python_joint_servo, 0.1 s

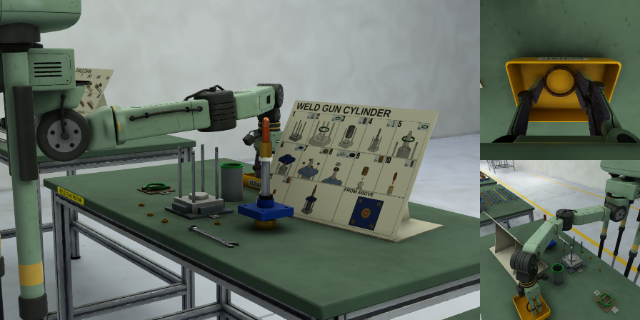R joints 12 95 -92 50 -85 91 -142, 889 154 21, 0 0 -100, 0 100 0, 58. Torso joints 570. Base. Camera -275 -1387 408, 56 81 -17, 82 -57 0
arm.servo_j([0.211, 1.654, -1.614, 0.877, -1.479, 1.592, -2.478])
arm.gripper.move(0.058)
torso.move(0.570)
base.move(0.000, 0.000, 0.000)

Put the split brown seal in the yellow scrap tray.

arm.gripper.move(0.073)
